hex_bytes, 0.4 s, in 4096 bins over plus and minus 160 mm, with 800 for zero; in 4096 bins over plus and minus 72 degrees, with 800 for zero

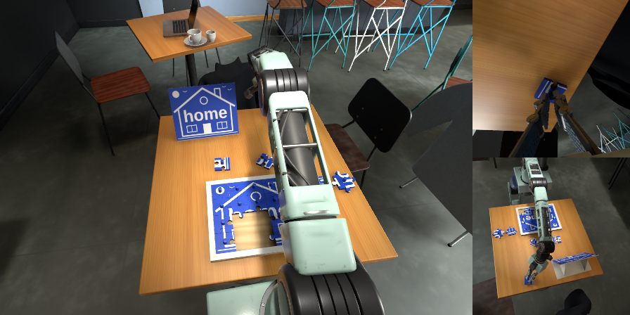R 164 621 811, 31 91 26, -63 0 78, 11. Base. Camera 663, 0 76 65, 100 0 0

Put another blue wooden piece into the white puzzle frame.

71681A606800800800FF6800800800
